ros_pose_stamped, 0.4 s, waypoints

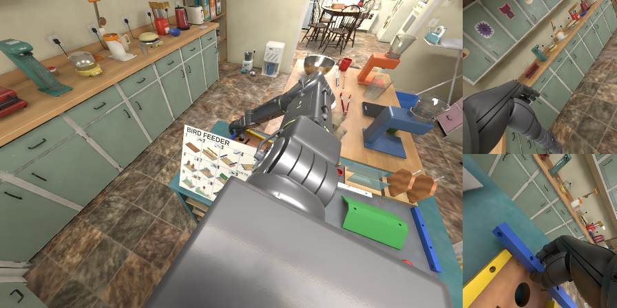R 384 -619 53, 1 -19 -98, 100 -9 3, 11, tips 13 27 104, 20 51 105, 5 51 106, -9 36 47, -18 35 43. L 532 171 312, 25 -6 -97, -93 25 -26, 81, tips 13 10 103, 18 -89 104, 3 -90 105, -11 -90 102, -24 -88 86. Base. Head -60 52. Camera 91 -66 676, 31 -53 -79, -87 -50 0
right_pose: {position: {x: 0.3838, y: -0.6191, z: 0.0531}, orientation: {x: 0.737, y: 0.670, z: -0.058, w: 0.074}}
right_gripper: {position: 0.0109}
right_thumb: {thumb_x: 0.0128, thumb_y: 0.0270, thumb_z: 0.1041}
right_index: {index_x: 0.0195, index_y: 0.0505, index_z: 0.1054}
right_middle: {middle_x: 0.0052, middle_y: 0.0505, middle_z: 0.1056}
right_ring: {ring_x: -0.0087, ring_y: 0.0360, ring_z: 0.0472}
right_little: {little_x: -0.0182, little_y: 0.0350, little_z: 0.0425}
left_pose: {position: {x: 0.5319, y: 0.1709, z: 0.3123}, orientation: {x: -0.603, y: 0.787, z: -0.103, w: 0.080}}
left_gripper: {position: 0.0806}
left_thumb: {thumb_x: 0.0126, thumb_y: 0.0103, thumb_z: 0.1033}
left_index: {index_x: 0.0177, index_y: -0.0890, index_z: 0.1042}
left_middle: {middle_x: 0.0033, middle_y: -0.0895, middle_z: 0.1052}
left_ring: {ring_x: -0.0105, ring_y: -0.0901, ring_z: 0.1021}
left_little: {little_x: -0.0237, little_y: -0.0879, little_z: 0.0857}
base: {forward: 0.0000, left: 0.0000, turn_left: 0.000}
head: {pan: -1.046, tilt: 0.907}

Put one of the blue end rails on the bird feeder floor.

right_pose: {position: {x: 0.3836, y: -0.6180, z: 0.0508}, orientation: {x: 0.738, y: 0.668, z: -0.059, w: 0.074}}
right_gripper: {position: 0.0000}
right_thumb: {thumb_x: 0.0144, thumb_y: 0.0440, thumb_z: 0.0981}
right_index: {index_x: 0.0182, index_y: 0.0415, index_z: 0.1024}
right_middle: {middle_x: 0.0051, middle_y: 0.0413, middle_z: 0.1013}
right_ring: {ring_x: -0.0088, ring_y: 0.0362, ring_z: 0.0471}
right_little: {little_x: -0.0176, little_y: 0.0341, little_z: 0.0432}
left_pose: {position: {x: 0.5323, y: 0.1709, z: 0.3121}, orientation: {x: -0.604, y: 0.787, z: -0.104, w: 0.078}}
base: {forward: -0.0003, left: -0.0003, turn_left: 0.000}
head: {pan: -1.044, tilt: 0.907}
